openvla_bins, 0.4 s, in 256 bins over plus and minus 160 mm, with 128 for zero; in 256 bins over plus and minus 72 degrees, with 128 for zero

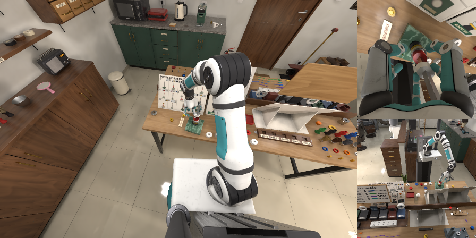R 111 -55 907, 24 59 77, 74 40 -54, 72, tips 0 -44 146, 41 -13 146, 27 35 146, -27 36 147, -42 -13 147. Base. Camera 888, 0 -54 -84

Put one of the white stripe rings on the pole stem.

128 142 151 128 128 128 93 128 127 128 129 128 128 128 130 128 128 128 127 127 128 128 128 128 128
